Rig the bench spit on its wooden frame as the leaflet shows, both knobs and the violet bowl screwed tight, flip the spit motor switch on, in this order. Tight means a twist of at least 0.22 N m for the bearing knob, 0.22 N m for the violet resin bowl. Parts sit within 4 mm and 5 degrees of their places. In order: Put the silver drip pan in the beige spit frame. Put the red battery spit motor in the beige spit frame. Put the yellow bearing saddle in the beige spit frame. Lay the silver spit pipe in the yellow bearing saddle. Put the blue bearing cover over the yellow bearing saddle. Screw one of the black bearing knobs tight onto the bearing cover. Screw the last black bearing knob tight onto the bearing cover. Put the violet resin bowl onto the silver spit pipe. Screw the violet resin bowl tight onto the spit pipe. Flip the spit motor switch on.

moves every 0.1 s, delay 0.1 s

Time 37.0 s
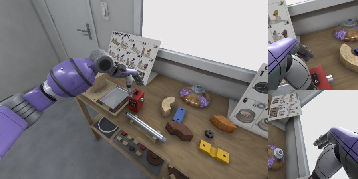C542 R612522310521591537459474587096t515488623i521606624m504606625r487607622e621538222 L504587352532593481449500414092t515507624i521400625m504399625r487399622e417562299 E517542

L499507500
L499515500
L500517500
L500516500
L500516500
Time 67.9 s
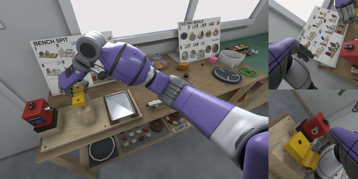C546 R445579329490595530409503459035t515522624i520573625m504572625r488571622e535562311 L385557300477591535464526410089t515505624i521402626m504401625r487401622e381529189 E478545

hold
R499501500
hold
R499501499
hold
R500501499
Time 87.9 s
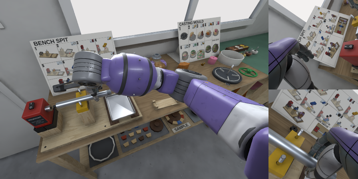C546 R460585329500600500464500593023t515527624i524566626m506566626r490540566e542557314 L385557300477591535464526410089t515505624i521402626m504401625r487401622e381529189 E478545

Rt501517494i499492497m499492496r500500497
Rt501518494i499491497m499491496
Rt502519494i499490497m499491496r500500497
Rt502521493i498489497m500489496r500500497
hold
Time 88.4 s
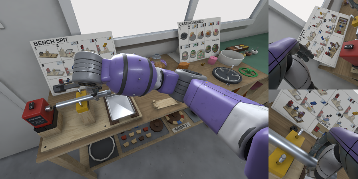C546 R460585329500600500464500593020t515530623i524564625m506564624r490540562e542557314 L385557300477591535464526410089t515505624i521402626m504401625r487401622e381529189 E478545

Rr500501497
Rt502519494i499490498m499491497
R498500500498499500500t501517495i499491498r500501497
R495501500497497500500t501516495i499492498m500492497r500501498
R494501499t501514496i499493498m500493497r500501498
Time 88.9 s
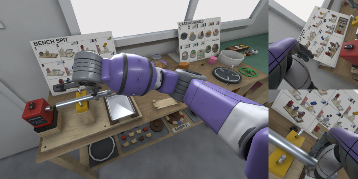C546 R460585329500600498463502593020t515530624i523564625m506564625r490541558e542557314 L385557300477591535464526410089t515505624i521402626m504401625r487401622e381529189 E478545

R494500498499499500500t501512497i500494498m500494498r500501499
R493500497t501510497i500495498m500495498r500501499
R493501497
R494501498t501510498m500496499
R495500498t501513497i499494499m500495498
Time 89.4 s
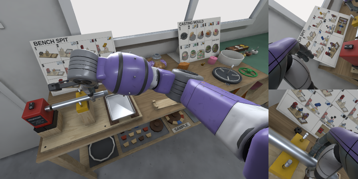C546 R457585328500600497462503592020t515529624i524564625m506564625r490543556e539557314 L385557300477591535464526410089t515505624i521402626m504401625r487401622e381529189 E478545

R496500498t501515496i499493499m500494498
hold
Rm499493498
Rt501513497m499494498
Rt501509498i499495499m500495499
Rt500503499i500498499m500499499
Rt500499500i500501500m501501500
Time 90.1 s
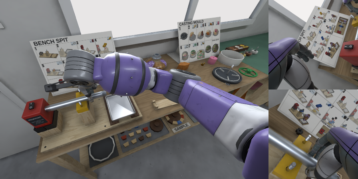C546 R455585328500600497461503592022t515528624i524564625m506564625r490543556e538557314 L385557300477591535464526410089t515505624i521402626m504401625r487401622e381529189 E478545

Rt500499500i500501500m500502500
Rt500499500i500502500m500502500
Rt500498500i500503500m500503500
Rt500495500i500506500m500505500r500499502
Rm500505500r500499505
Rr500499505
Rr500499506
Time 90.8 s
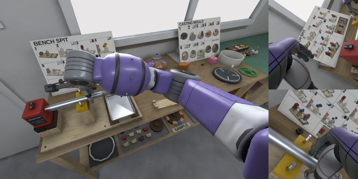C546 R455585328500600497461503592034t515523624i524572626m506571625r490542560e538557314 L385557300477591535464526410089t515505624i521402626m504401625r487401622e381529189 E478545

R500498500r500499505
R500491500r500499504e499492503
R500481500
R501472501r500500501
R504467501500499500500
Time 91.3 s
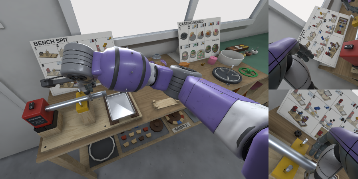C546 R456578328500600497461503592035t515522624i524572626m506572625r490540565e537553315 L385557300477591535464526410089t515505624i521402626m504401625r487401622e381529189 E478545

R519469507503496499500
R537476514506492497500
R548483518507489497500
R550486519507488497500e557490501
R550489519507488497500e559490496
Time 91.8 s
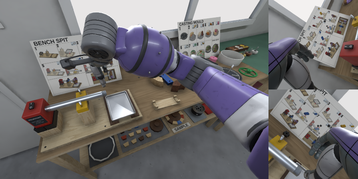C546 R475566335504600507448496585035t515522624i524572626m506572625r490541566e556547317 L385557300477591535464526410089t515505624i521402626m504401625r487401622e381529189 E478545

R549491518507488498500e559492490
R551492518508488498500
R552492519508488498500
R551493519508488499500
R551494519508488499500
